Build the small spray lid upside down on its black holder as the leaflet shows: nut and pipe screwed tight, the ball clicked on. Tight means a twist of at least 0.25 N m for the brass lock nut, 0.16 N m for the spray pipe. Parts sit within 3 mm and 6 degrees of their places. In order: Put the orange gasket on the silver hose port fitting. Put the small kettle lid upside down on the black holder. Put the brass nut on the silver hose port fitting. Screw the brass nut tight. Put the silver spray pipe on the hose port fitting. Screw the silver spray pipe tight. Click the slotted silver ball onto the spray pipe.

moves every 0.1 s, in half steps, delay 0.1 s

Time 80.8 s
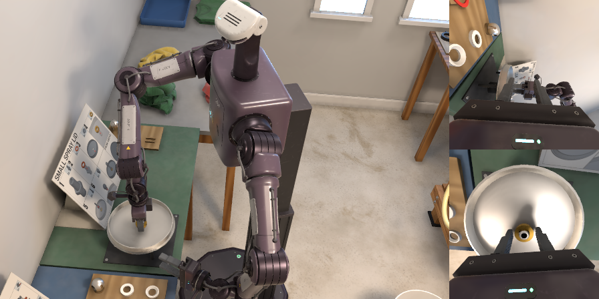C544 R450843510500600500469500595048e443728569 L472825461412500547500400500041e547753413

R504498502500396502500e502486482
R504498502500396500500e500498502
R502498504500396500500e500502502
R500498504500394500500e500498500
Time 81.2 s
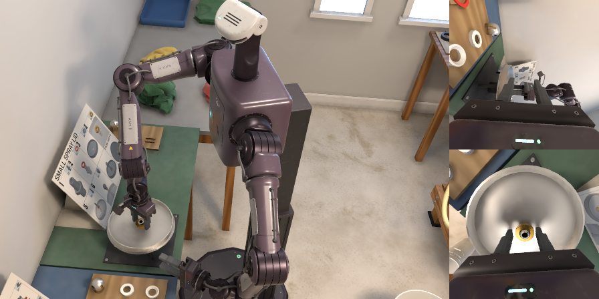C544 R450843510500600500410500543048e443726567 L472825461412500547500400500041e547753413

R502498504500394500500e500496500
R502498502500396500500e500500502
R502498502500396500500e500500502
R502498502500394500500e500496498
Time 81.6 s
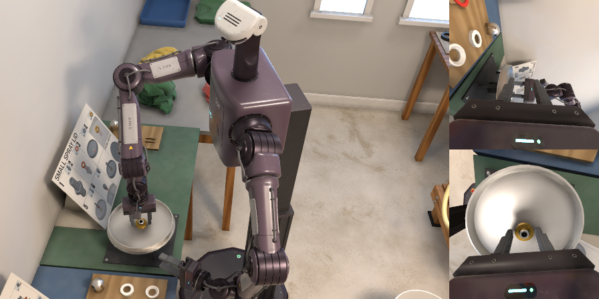C544 R450843510500600500407500464048e443726567 L472825461412500547500400500041e547753413

R500498502500402500500e502500496
R502498502500440500500
hold
hold
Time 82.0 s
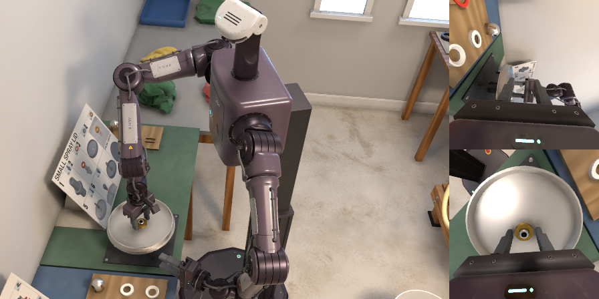C544 R450842510500600500441500419048e443725567 L472825461412500547500400500041e547753413

hold
R500498502500500500500
hold
R502500502500500500460
R502500502500500500460
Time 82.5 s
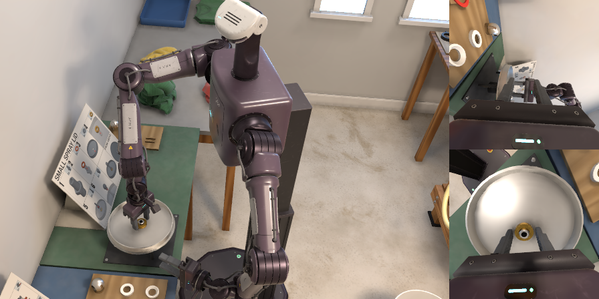C544 R450842510500600500441500419048e443725567 L472825461412500547500400500041e547753413

R502498502500500500460
hold
R502498502498500500460
R502500502498500500490
R502500502500524500490
